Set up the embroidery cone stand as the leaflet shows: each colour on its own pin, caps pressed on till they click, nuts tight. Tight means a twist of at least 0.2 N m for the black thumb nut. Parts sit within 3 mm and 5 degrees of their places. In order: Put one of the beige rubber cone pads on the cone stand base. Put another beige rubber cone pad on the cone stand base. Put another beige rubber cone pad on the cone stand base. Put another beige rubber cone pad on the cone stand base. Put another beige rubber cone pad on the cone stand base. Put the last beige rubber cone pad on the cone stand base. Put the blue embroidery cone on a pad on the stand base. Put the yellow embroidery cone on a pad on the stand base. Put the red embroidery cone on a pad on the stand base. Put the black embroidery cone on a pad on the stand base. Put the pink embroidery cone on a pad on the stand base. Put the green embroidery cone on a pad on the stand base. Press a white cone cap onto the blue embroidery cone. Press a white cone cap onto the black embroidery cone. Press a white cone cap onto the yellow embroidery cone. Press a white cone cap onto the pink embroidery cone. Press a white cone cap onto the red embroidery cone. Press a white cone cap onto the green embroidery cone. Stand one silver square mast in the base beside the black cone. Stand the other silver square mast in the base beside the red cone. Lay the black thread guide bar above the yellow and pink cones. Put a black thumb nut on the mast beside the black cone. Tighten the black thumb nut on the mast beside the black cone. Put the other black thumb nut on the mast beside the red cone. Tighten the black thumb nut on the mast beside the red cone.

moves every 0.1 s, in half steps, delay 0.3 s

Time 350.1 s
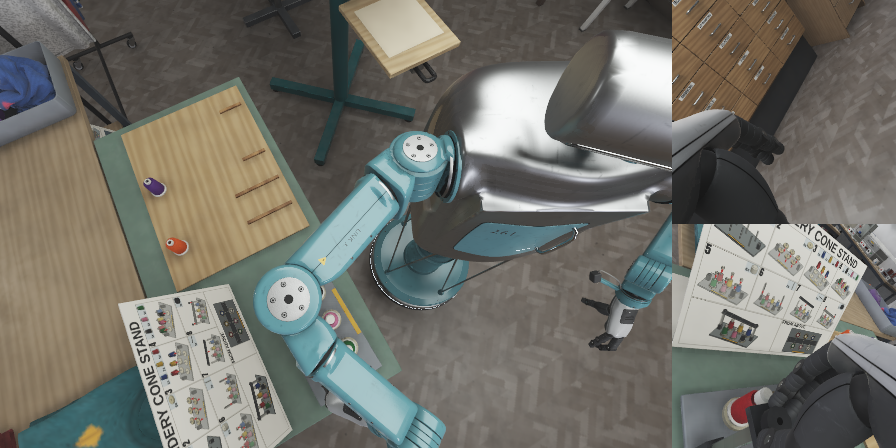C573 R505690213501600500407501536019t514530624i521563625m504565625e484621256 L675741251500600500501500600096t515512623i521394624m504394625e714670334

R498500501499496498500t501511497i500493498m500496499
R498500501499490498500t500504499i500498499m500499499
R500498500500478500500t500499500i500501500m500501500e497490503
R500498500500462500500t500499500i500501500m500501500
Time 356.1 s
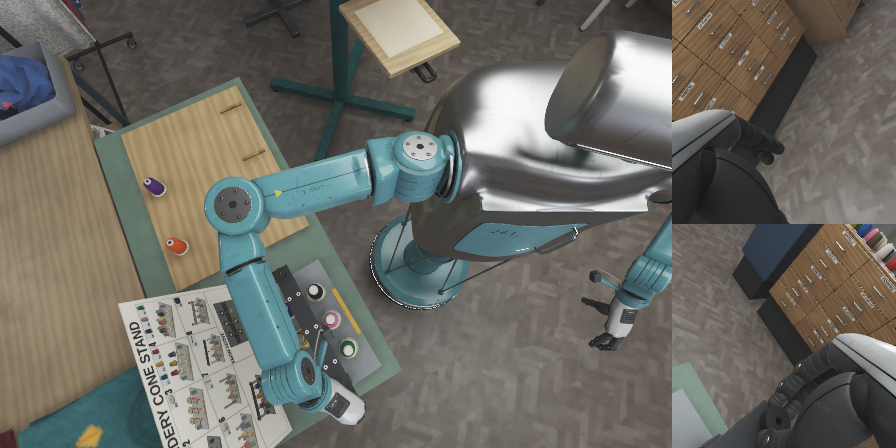C573 R505690214499600501571501429020t515529624i521563626m504564625e461627294 L675741252500600500501500600096t515512623i521394624m504394625e714670334

R499500498500582500500e504492479
R499500498498590501500
R499500498498600501500
R499500498500608500500e529480415
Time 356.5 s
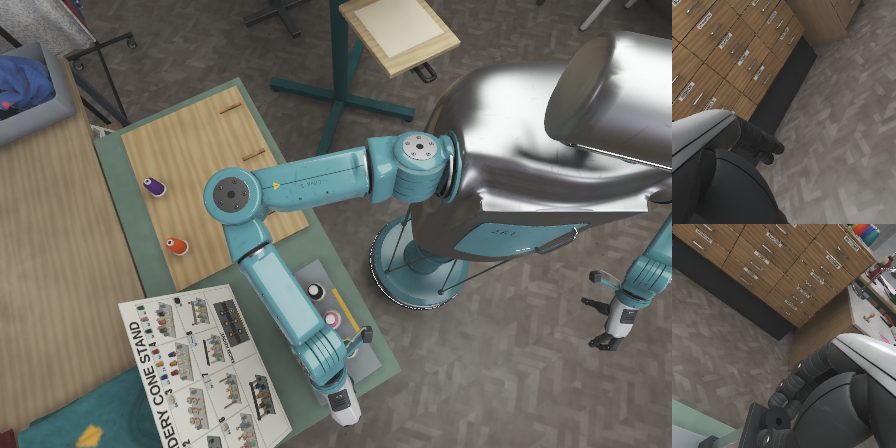C573 R505690214500600501521501402019t515529624i521563626m504564625e460628297 L675741252500600500501500600096t515512623i521394624m504394625e714670334

R499500498500610500500
R498500501500610500500
R498500501500608500500e557494410
R498500501501608502500
